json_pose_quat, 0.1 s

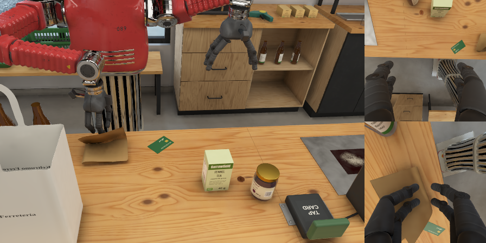R 456 -17 70, 0 0 -100, -96 27 0, 23, tips 18 -20 146, 18 20 146, -18 20 146, -18 -20 147. L 459 413 308, 0 0 -100, 0 -100 0, 126, tips 18 74 147, 18 -74 147, -18 -74 147, -18 74 147. Camera 1302 134 730, -79 13 -60, 12 99 5
{"right": {"position": [0.456, -0.017, 0.070], "rotation": [0.003, -0.604, 0.797, 0.001], "gripper": 0.023, "thumb": [0.018, -0.020, 0.146], "index": [0.018, 0.020, 0.146], "middle": [-0.018, 0.020, 0.146], "ring": [-0.018, -0.020, 0.147]}, "left": {"position": [0.459, 0.413, 0.308], "rotation": [0.000, 1.000, 0.000, -0.001], "gripper": 0.126, "thumb": [0.018, 0.074, 0.147], "index": [0.018, -0.074, 0.147], "middle": [-0.018, -0.074, 0.147], "ring": [-0.018, 0.074, 0.147]}}

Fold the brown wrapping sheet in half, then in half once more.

{"right": {"position": [0.458, -0.001, 0.085], "rotation": [0.003, -0.453, 0.892, 0.000], "gripper": 0.024, "thumb": [0.018, -0.020, 0.147]}, "left": {"position": [0.459, 0.413, 0.307]}}
